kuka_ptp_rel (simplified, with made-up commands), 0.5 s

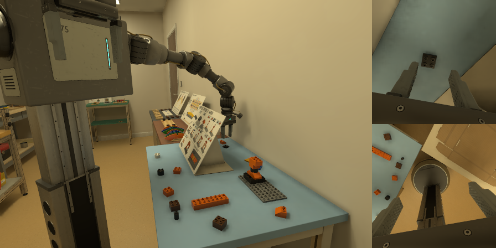R joints 142 21 -109 131 -58 36 -158, 363 -132 487, 0 0 -100, 0 -100 0, 110. L joints 68 80 -113 67 -47 12 62, 305 731 81, 0 0 -100, -35 -94 0, 52. Torso joints 925. Camera 739 -378 439, -53 81 -23, 84 54 -3

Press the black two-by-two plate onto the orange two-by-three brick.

R: PTP_REL {A1 0.04, A2 -0.11, A3 0.09, A4 0.02, A5 0.04, A6 0.03, A7 0.17}
L: PTP_REL {A1 -2.25, A2 -0.45, A3 -0.50, A4 -3.55, A5 2.17, A6 3.02, A7 -0.96}
